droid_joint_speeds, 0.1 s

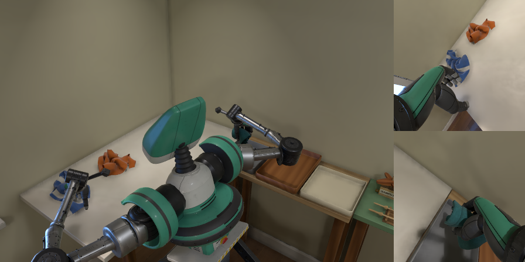R joints 109 137 -84 130 57 -93 79, 220 -613 110, 0 0 -100, 0 -100 0, 20, tips 14 27 125, 21 63 125, 4 62 126, -13 57 122, -28 58 110. L joints 103 82 -75 136 81 -68 33, 446 200 134, 0 0 -100, -91 42 0, 54, tips 15 -12 124, 21 -81 125, 4 -82 125, -13 -82 122, -28 -84 109. Torso joints 154. Base. Camera -534 752 1072, 52 -68 -51, -80 -60 0

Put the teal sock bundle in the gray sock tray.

[-0.03, 0.14, -0.10, 0.11, -0.08, -0.10, 0.36, 0.83, 0.000, 0.000, 0.000, 0.000, 0.000, 0.000, 0.000, 0.000, 0.000, 0.000, 0.000, 0.000, 0.000, 0.000, 0.000, 0.00, 0.00, 0.00, 0.00, 0.00, 0.00, 0.00, 0.43, 0.000, 0.000, 0.000, 0.000, 0.000, 0.000, 0.000, 0.000, 0.000, 0.000, 0.000, 0.000, 0.000, 0.000, 0.000, 0.000, 0.000, 0.000, 0.00]
